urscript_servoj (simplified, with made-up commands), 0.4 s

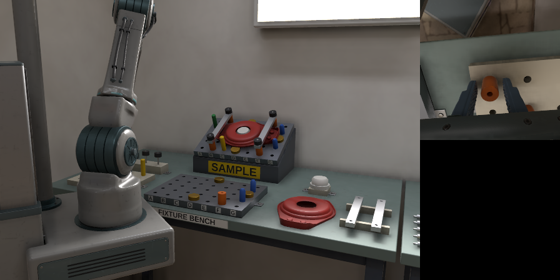R joints -49 27 27 129 -25 29 57, 180 363 38, 0 0 -100, -62 79 0, 38. Torso joints 500. Base. Camera -140 -925 455, 44 87 -22, 90 -45 0
servoj([-0.8471, 0.4767, 0.4659, 2.2516, -0.4419, 0.4999, 0.9977])
rq_move(166)
set_torso([0.500])
set_base([0.000, 0.000, 0.0000])

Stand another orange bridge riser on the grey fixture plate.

servoj([-0.8457, 0.4758, 0.4665, 2.2519, -0.4410, 0.5005, 0.9962])
rq_move(254)
set_base([0.000, 0.000, 0.0001])
